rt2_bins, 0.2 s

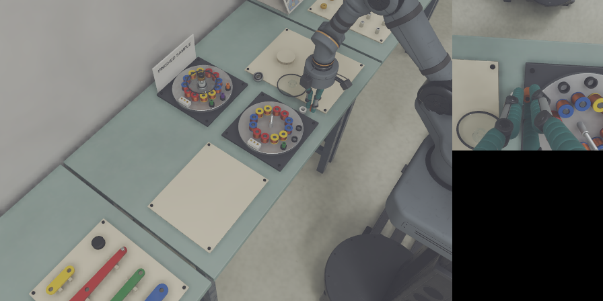R 509 -118 932, -1 0 -100, -72 69 0, 11. Base. Camera 177 755 2035, 35 -42 -84, -79 -61 -2

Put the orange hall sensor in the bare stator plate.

0 129 158 128 127 128 128 242 128 128 128
